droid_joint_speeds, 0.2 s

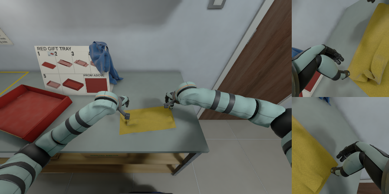R joints 71 53 -64 106 68 -82 86, 557 -124 845, -2 0 -100, 98 18 -2, 28, tips 13 19 105, 18 60 106, 3 59 105. L joints 47 35 -36 114 56 -105 72, 531 112 848, 9 6 -99, -96 27 -7, 29, tips 12 -18 104, 18 -60 105, 3 -60 105. Torso joints 196. Base. Head 0 36. Camera 178 0 1315, 68 0 -73, 0 -100 0

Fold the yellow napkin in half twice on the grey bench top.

[0.03, -0.07, 0.01, -0.16, 0.00, 0.10, -0.16, 0.65, 0.000, 0.000, 0.000, 0.000, 0.000, 0.000, 0.000, 0.000, 0.000, 0.05, -0.22, 0.11, -0.21, 0.07, -0.44, 0.64, 0.64, 0.000, 0.000, 0.000, 0.000, 0.000, 0.000, 0.000, 0.000, 0.000, 0.000, 0.000, 0.000, 0.00, 0.00, 0.00]
